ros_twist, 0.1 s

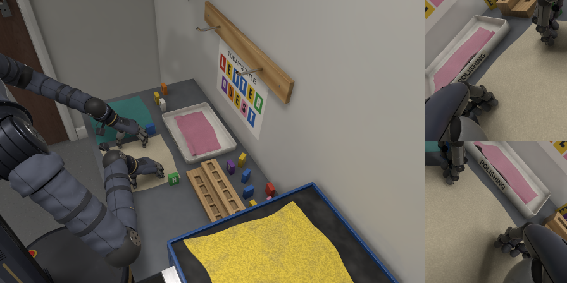R 397 -106 15, 0 0 -100, 100 9 0, 78, tips 15 1 125, 21 93 126, 4 93 125, -13 94 122, -28 94 107. L 444 72 15, 0 0 -100, -86 51 0, 78, tips 15 0 124, 21 -93 125, 4 -93 125, -13 -94 122, -28 -95 107. Base. Camera 74 -828 1011, 46 52 -72, 77 -63 4

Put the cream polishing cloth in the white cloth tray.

right_twist: {linear: {x: 0.000, y: 0.000, z: 0.000}, angular: {x: 0.00, y: 0.00, z: 0.00}}
right_gripper: {position: 0.073}
right_thumb: {thumb_x: -0.001, thumb_y: 0.039, thumb_z: 0.000}
right_index: {index_x: 0.000, index_y: -0.032, index_z: 0.000}
right_middle: {middle_x: 0.000, middle_y: -0.039, middle_z: 0.000}
right_ring: {ring_x: -0.001, ring_y: -0.035, ring_z: 0.001}
right_little: {little_x: 0.000, little_y: -0.042, little_z: 0.010}
left_twist: {linear: {x: 0.000, y: 0.000, z: 0.000}, angular: {x: 0.00, y: 0.00, z: 0.00}}
left_gripper: {position: 0.072}
left_thumb: {thumb_x: -0.001, thumb_y: -0.059, thumb_z: 0.000}
left_index: {index_x: 0.000, index_y: 0.052, index_z: 0.000}
left_middle: {middle_x: -0.001, middle_y: 0.042, middle_z: 0.000}
left_ring: {ring_x: 0.000, ring_y: 0.036, ring_z: 0.001}
left_little: {little_x: 0.001, little_y: 0.046, little_z: 0.010}
cmd_vel: {linear: {x: 0.000, y: 0.000}, angular: {z: 0.00}}
